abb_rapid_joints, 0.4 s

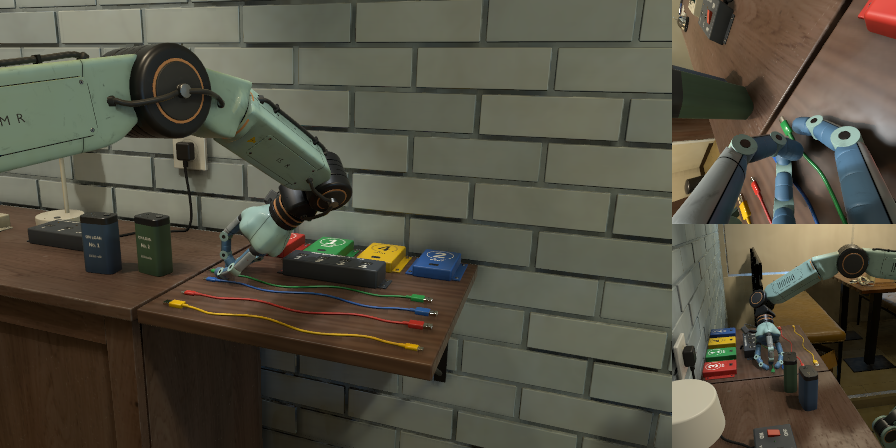R joints 23 67 46 52 82 55, 620 -74 821, 8 76 -64, -7 -64 -77, 18, tips 0 12 127, 17 9 147, -16 10 147. Torso joints 230. Base. Camera -288 -491 1159, 94 22 -26, 23 -97 1
MoveAbsJ [22.5,66.5,46.0,51.6,82.5,55.0], vmax, fine, tool0;
g_MoveTo 17.5;
Set_thumb [0.0,12.1,127.2];
Set_index [16.8,9.2,146.9];
Set_middle [-16.5,9.5,146.6];
Set_torso [230.0];
Set_base [0.0,0.0,0.0];

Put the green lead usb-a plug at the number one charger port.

MoveAbsJ [22.2,62.9,53.9,54.1,77.2,53.9], vmax, fine, tool0;
g_MoveTo 17.7;
Set_thumb [0.0,12.1,126.2];
Set_index [17.2,8.8,146.8];
Set_middle [-16.6,9.8,146.6];
